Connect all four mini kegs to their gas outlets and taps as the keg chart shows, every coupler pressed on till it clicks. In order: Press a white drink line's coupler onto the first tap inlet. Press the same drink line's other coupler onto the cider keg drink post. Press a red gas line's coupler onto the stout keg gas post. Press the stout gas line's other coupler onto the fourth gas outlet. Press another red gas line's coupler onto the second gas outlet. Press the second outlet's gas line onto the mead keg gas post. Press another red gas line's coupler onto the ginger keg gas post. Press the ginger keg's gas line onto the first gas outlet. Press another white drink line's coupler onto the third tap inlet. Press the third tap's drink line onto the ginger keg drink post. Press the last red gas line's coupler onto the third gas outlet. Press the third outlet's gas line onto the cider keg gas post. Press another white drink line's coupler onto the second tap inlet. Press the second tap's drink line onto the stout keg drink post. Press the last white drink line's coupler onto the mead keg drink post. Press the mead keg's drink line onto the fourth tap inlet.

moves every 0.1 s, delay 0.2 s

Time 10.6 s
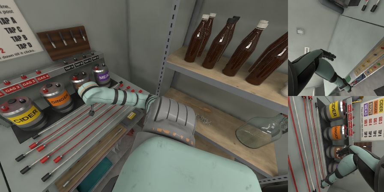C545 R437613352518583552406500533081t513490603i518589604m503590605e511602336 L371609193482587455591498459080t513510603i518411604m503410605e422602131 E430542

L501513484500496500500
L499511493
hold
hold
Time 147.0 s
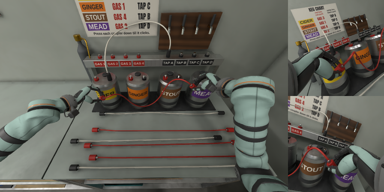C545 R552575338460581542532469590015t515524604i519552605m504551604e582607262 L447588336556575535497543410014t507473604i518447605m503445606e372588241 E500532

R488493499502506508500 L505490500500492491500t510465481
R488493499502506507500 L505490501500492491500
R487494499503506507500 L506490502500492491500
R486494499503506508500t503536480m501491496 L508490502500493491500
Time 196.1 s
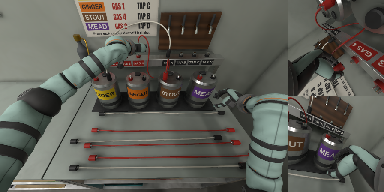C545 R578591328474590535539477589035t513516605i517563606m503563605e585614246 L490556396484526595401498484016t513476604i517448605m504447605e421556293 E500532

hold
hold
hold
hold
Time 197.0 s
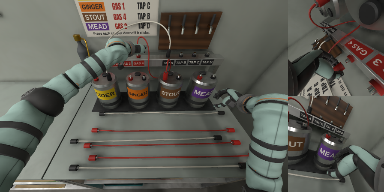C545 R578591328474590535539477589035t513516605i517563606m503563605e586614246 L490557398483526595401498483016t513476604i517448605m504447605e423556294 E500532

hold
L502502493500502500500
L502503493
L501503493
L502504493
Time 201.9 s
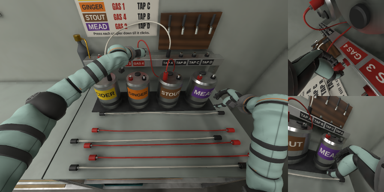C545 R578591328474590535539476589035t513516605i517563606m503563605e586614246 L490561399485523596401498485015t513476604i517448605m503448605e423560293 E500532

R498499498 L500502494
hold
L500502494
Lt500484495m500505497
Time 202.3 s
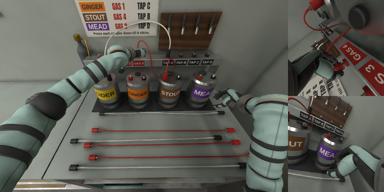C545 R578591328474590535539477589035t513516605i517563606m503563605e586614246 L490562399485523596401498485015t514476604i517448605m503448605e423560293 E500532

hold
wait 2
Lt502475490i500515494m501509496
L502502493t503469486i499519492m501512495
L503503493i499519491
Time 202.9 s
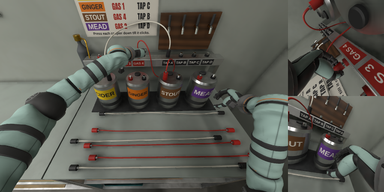C545 R578591328474590535539476589035t513516605i517563606m503563605e586614246 L490562399485523596401498485015t514476604i517448605m503447604e422560293 E500532

L502504492t502468485i500520491
L502505492
L501507493
L500508493
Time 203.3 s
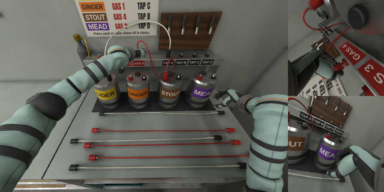C545 R578591328474590535539476589035t513516605i517563606m503563605e586614246 L490562398485523596401498485014t513476604i514449604m503449604e423560293 E500532

L500508494
L500509494
L500510494
R498499499 L500511494
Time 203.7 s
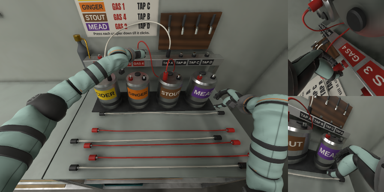C545 R578591328474590535539476589035t513516605i517563606m503563605e586614246 L490563399485522596401498485014t510476604i514449604m503448604e423561293 E500532

L500511494
hold
Lt510468485
hold
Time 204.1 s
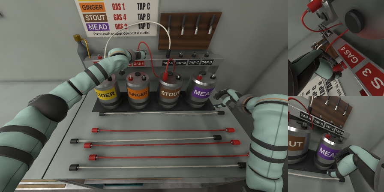C545 R578591328474590535539476589035t513516605i517563606m503563605e586614247 L490564399485522596401499485014t507475604i513449604m503447605e423562294 E500532

hold
Lt512465482i503521490m501514494
Lt512464481i503522490
L499509495
L499510494t511464481i499520490m501514493
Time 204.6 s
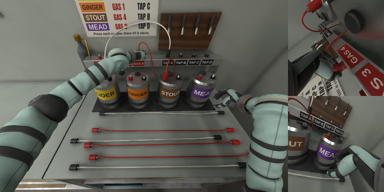C545 R578591328474590535539476589035t513516605i517563606m503563605e586614247 L490564399485522596401499485014t508475604i517450604m503447605e423562293 E500532

L500512493
L500513494t509464481i498522489m501514494
L500513494
L500514494
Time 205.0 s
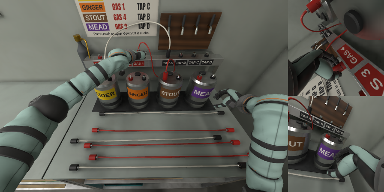C545 R578591328474590535539476589035t513516605i517563606m503563605e586614247 L490565399485522596401499485014t507475603i519450604m504447605e423563294 E500532

L500514494
hold
hold
hold
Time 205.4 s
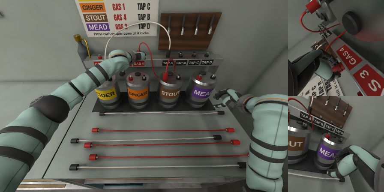C545 R578591328474590535539476589035t513516605i517563606m503563605e586614247 L490565399485522597401499485013t504474603i517450604m505447605e423563294 E500532

L499513495499500498500
L499513495499500496500
L498513495499500495500
L498513495499500494500
L498513495499500495500
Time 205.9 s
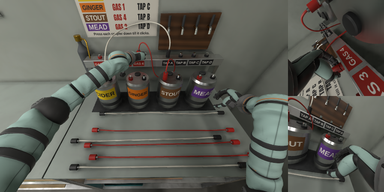C545 R578591328474590535539476589035t513516605i517563606m503563605e586614247 L490565399487521597401506485013t503474603i517450604m505446606e423566293 E500532

L498513494499500495500
hold
hold
hold
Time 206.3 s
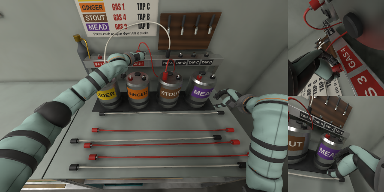C545 R578591328474590535539476589035t513516605i517563606m503563605e585614247 L490565399488522597402513485012t501473602i517450604m505446606e423569292 E500532

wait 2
L499511495t508482494i500511496m499508497
L499509495t500501500i500501500m500501500
L498508494i500499500m500499500
L498506495499500500500t501501500i500499500m501499500
L499503495t502502500i500499499m501498499
L499502494t501503500i500499499m500498499
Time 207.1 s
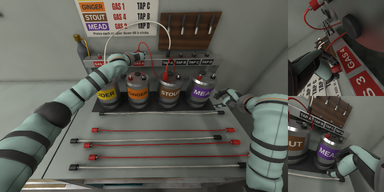C545 R578591328474590535539477589035t513516605i517563606m503563605e586614246 L490566398488522597402513485017t500475602i517447605m505444607e423569292 E500532

Lt505509501i500492500m500492499
L500502494t508508502i500490500m499492499
Lt509506502i500490500m499496499
Li500497500m499500500
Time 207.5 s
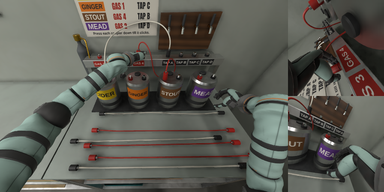C545 R578590328474590535539476589035t513516605i517563606m503563605e586614246 L489566399487522597402513484031t505482603i517440605m505437605e423569291 E500532

Lt504500500i500501500m499502500
Lt502499500
hold
Lt501500500
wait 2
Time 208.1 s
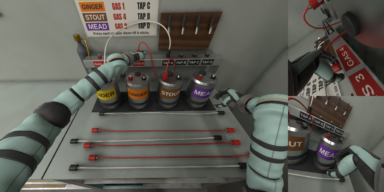C545 R578591328474590535539476589035t513516605i517563606m503563605e586614246 L489566399487522597402513484033t512483604i517437605m503437605e423569291 E500532

hold
hold
L501503494
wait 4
L502502492499501501500
L502501492
L502501493499501501500
L502501494499500502500
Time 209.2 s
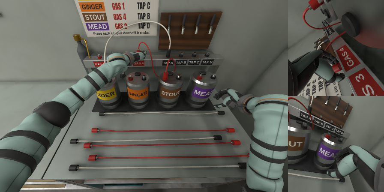C545 R578591328474590535539476589035t513516605i517563606m503563605e586614246 L489565398487522597402511485033t512483604i517437605m503437605e422568291 E500532

L501501494499500502500
L502501493499501502500
L502500492499501502500
L502499492499500502500
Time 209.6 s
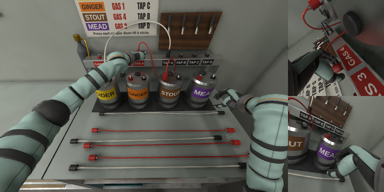C545 R578591328474590535539477589035t513516605i517563606m503563605e586614246 L490565398486523596402508484033t512483604i517437605m503437605e422566292 E500532

L502500493499500503500
L502500493499501502500
L501500493499501502500
L501500493499501502500
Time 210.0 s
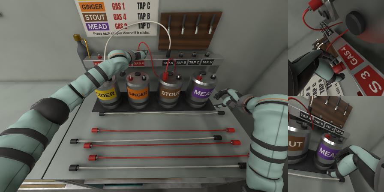C545 R578591328474590535539476589035t513516605i517563606m503563605e586614246 L490564398485523596401504484033t512483604i517437605m503437605e422565292 E500532

L502500494
L503501494499501501500
hold
hold
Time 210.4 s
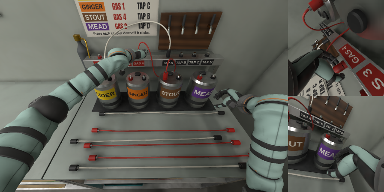C545 R578591328474590535539476589035t513516605i517563606m503563605e586614246 L490563398485523596401501484033t512483604i517437605m503437605e423563293 E500532

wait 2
Lt500496500i500504500m500505500
hold
Lm500505500
Lt500497500i500503500m500505500
Lt500497500i500503500m500505500
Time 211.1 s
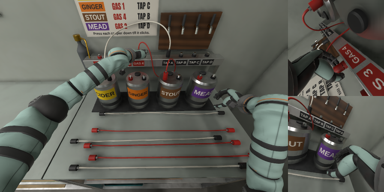C545 R578591328474590535539477589035t513516605i517563606m503563605e586614246 L490563398485523596401500484027t512480604i517441605m503441605e423562293 E500532

Li500503500m500505500
Lt500497500i500503500m500501500
Lt500502501i500503501
Lt500502500i500503500
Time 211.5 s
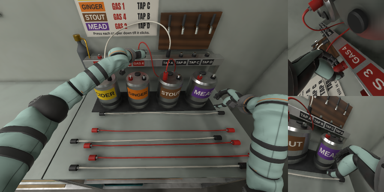C545 R578591328474590535539477589035t513516605i517563606m503563605e586614246 L490563398485523596401500484021t512479604i517444605m503446606e423562293 E500532

Li500504500
hold
Lt501487497i500507498m500504498
Lt502478494i500512496m500507497
Lt502481495i500511496
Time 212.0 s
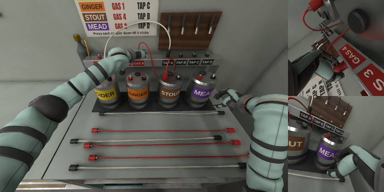C545 R578591328474590535539477589035t513516605i517563606m503563605e586614246 L491563398485523596401500484019t512479604i517447605m503446605e423562293 E500532

Lt502480494i499513495m500507498
hold
hold
hold
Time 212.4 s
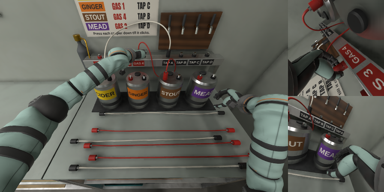C545 R578591328474590535539477589035t513516605i517563606m503563605e586614246 L491563398485523596401500484016t512477604i517448605m503447605e423562293 E500532

L501501493
hold
L500501493
hold
hold
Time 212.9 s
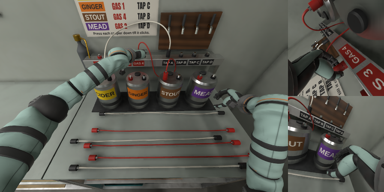C545 R578591328474590535539477589035t513516605i517563606m503563605e586614246 L490563398485523596401500484016t512477604i517448605m503447605e423562293 E500532

hold
L501502493t502479493i500514495m501507497
L501503493t503476491i500515494m501508497
Lt503474489i499517492m501509496
L501504493t503473489i499518492
L501505493
L501506493
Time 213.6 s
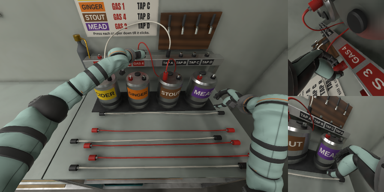C545 R578591328474590535539477589035t513516605i517563606m503563605e586614246 L490563398485523596401501484016t512476604i516448605m503447605e423563293 E500532

L500507493
L500507493
L500507493
hold
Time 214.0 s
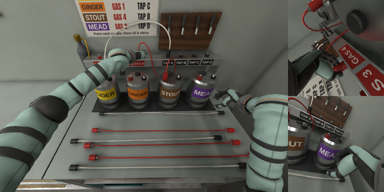C545 R578591328474590535539477589035t513516605i517563606m503563605e586614246 L491564398485522596401501484016t510476604i518448605m503447605e423563293 E500532

Lt507473489
hold
R498499498 L500502494
hold
L500503493500500500500
